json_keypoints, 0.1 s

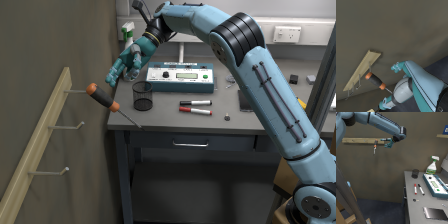R 380 -634 415, 78 61 -14, 41 -66 -63, 93, tips 15 -7 124, 24 101 125, 6 101 125, -10 40 66, -21 39 59. Camera 963 210 1064, -53 -59 -61, -75 67 0
{"arm": {"points": [286.6, -708.0, 431.9, 356.9, -597.0, 450.5, 402.9, -671.9, 379.2], "thumb": [15.2, -7.2, 124.0], "index": [23.8, 101.3, 125.1], "middle": [6.0, 100.8, 125.2], "ring": [-9.7, 40.2, 65.8], "little": [-21.2, 39.4, 59.2]}}

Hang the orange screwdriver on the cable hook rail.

{"arm": {"points": [266.1, -701.4, 436.7, 336.2, -590.3, 455.3, 382.3, -665.1, 384.1], "thumb": [15.3, -7.1, 124.1], "index": [23.7, 101.2, 125.1], "middle": [6.0, 101.0, 125.2], "ring": [-9.7, 40.2, 65.6], "little": [-20.9, 39.4, 59.2]}}
